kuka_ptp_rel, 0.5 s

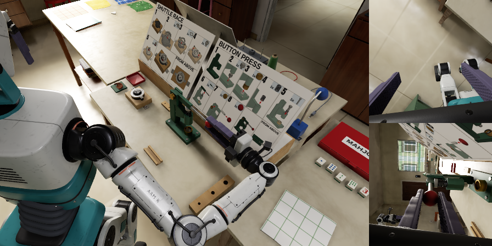R joints 128 135 -118 84 154 -88 3, 282 -516 193, 72 70 0, -6 6 -100, 30. L joints -23 140 50 102 138 -93 45, 379 225 343, 0 0 -100, 0 -100 0, 128. Torso joints 301. Base. Camera -284 -491 833, 65 8 -75, 12 -99 0

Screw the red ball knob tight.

R: PTP_REL {A1 -0.54, A2 -0.29, A3 -0.08, A4 -0.02, A5 0.74, A6 0.11, A7 44.19}
R: GRIP(27.4)
L: PTP_REL {A1 0.06, A2 0.03, A3 0.04, A4 -0.13, A5 0.07, A6 -0.14, A7 -0.04}
SET_torso({t1 -1.0})
